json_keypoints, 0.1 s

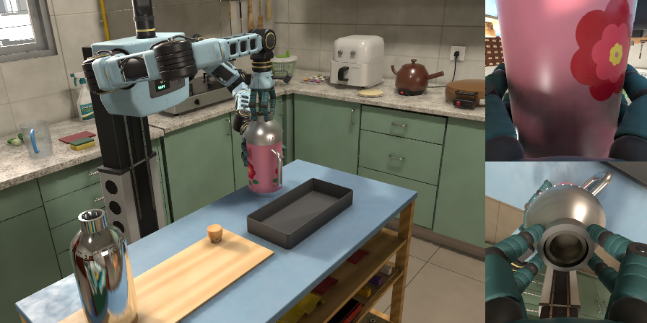R 444 29 262, 0 0 -100, 13 -99 0, 42, tips 20 -29 130, 19 29 131, -19 30 131, -19 -31 131. L 442 31 123, 68 -69 -26, 72 70 0, 106, tips 19 61 131, 19 -62 131, -19 -65 130, -19 62 131. Base. Camera 968 -1138 627, -43 82 -38, 90 44 -5
{"right": {"points": [444.1, 29.2, 381.6, 440.3, 59.2, 261.5, 448.0, -1.9, 261.8], "thumb": [19.6, -28.8, 130.1], "index": [18.6, 29.1, 130.6], "middle": [-18.6, 30.4, 130.9], "ring": [-18.6, -31.0, 131.0]}, "left": {"points": [361.0, 114.0, 153.6, 487.2, 75.1, 122.7, 396.9, -13.0, 122.7], "thumb": [18.6, 60.5, 131.4], "index": [18.6, -61.8, 131.3], "middle": [-18.6, -64.9, 130.3], "ring": [-18.6, 62.3, 130.8]}, "base": [0.0, 0.0, 0.000]}

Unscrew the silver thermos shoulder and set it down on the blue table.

{"right": {"points": [442.6, 28.7, 382.1, 427.4, 45.8, 262.0, 458.4, 10.4, 262.2], "thumb": [18.6, -8.8, 124.1], "index": [18.6, -2.0, 119.6], "middle": [-18.6, -1.7, 118.9], "ring": [-18.6, 2.0, 118.9]}, "left": {"points": [361.8, 114.3, 153.7, 482.5, 70.0, 122.2, 402.7, -7.7, 122.9], "thumb": [18.6, 29.8, 134.3], "index": [18.6, -22.6, 133.6], "middle": [-18.6, -19.8, 133.6], "ring": [-18.6, 21.3, 133.8]}}
